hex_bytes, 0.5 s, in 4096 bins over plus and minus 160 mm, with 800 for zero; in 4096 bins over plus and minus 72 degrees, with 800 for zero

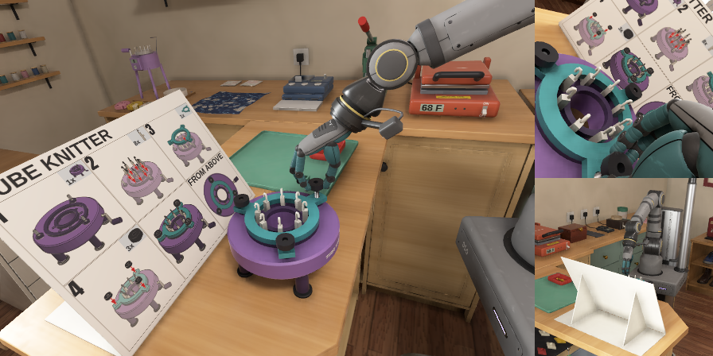R 54 290 444, -1 100 -1, -99 -1 11, 18, tips 12 24 104, 18 54 105, 3 56 105. Base. Camera 425, -6 52 85, 99 11 0

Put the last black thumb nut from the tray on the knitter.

7FB7F2840800800800F36800800800800800800800800800800800800
